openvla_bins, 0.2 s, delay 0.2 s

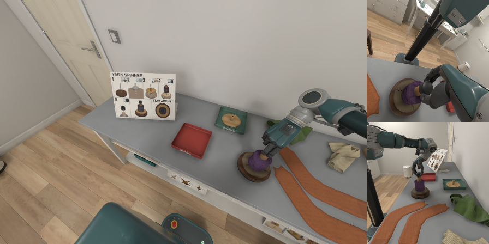R 355 117 500, 0 66 75, -82 43 -37, 29, tips 15 25 124, 23 69 125, 6 69 125, -10 43 56, -22 42 51. Base. Camera 629, 0 -67 -75

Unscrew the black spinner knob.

129 128 128 128 115 114 39 128 128 128 128 128 128 128 128 128 128 128 128 128 128 128 128 128 128
